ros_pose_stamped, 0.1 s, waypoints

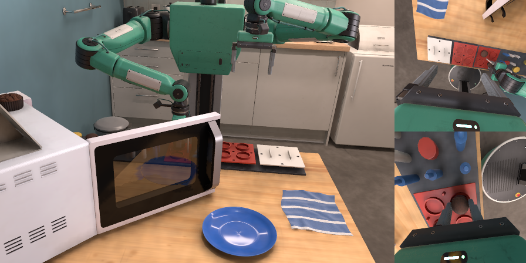R 480 -62 39, 0 0 -100, -100 -1 0, 41. L 548 183 359, 0 0 -100, 0 -100 0, 110. Base. Camera 1708 94 634, -91 -7 -41, -9 100 4
right_pose: {position: {x: 0.4803, y: -0.0616, z: 0.0394}, orientation: {x: 0.710, y: -0.704, z: -0.001, w: 0.001}}
right_gripper: {position: 0.0405}
left_pose: {position: {x: 0.5484, y: 0.1833, z: 0.3590}, orientation: {x: 1.000, y: 0.001, z: -0.001, w: 0.000}}
left_gripper: {position: 0.1100}
base: {forward: 0.0000, left: 0.0000, turn_left: 0.000}

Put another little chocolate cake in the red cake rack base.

right_pose: {position: {x: 0.4804, y: -0.0613, z: 0.0368}, orientation: {x: 0.710, y: -0.705, z: -0.007, w: -0.001}}
right_gripper: {position: 0.0384}
left_pose: {position: {x: 0.5483, y: 0.1826, z: 0.3592}, orientation: {x: 1.000, y: 0.001, z: 0.000, w: 0.000}}
base: {forward: 0.0004, left: 0.0007, turn_left: 0.000}
